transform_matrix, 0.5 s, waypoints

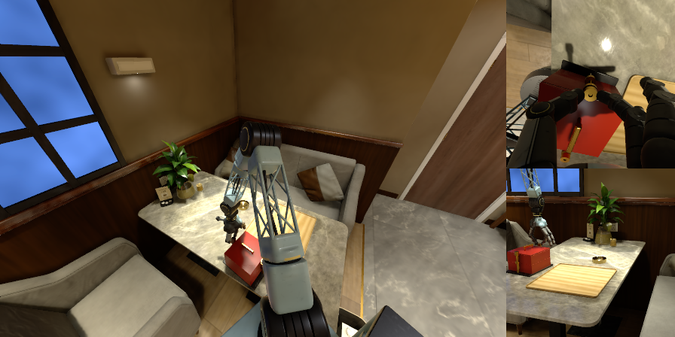R 601 -134 162, 0 0 -100, 53 -85 0, 20, tips 0 -23 176, 30 94 177, 0 21 177, -30 95 176. Base. Camera 12 151 1090, 67 -50 -55, -60 -80 0
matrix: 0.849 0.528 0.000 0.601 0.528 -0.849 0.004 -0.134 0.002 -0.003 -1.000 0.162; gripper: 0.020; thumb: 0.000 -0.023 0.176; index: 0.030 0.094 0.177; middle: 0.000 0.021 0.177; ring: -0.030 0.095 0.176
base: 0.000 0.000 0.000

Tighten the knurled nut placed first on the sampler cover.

matrix: 0.866 -0.501 -0.001 0.600 -0.501 -0.866 0.000 -0.135 -0.001 0.001 -1.000 0.163; gripper: 0.005; thumb: 0.000 -0.014 0.173; middle: 0.000 0.009 0.173
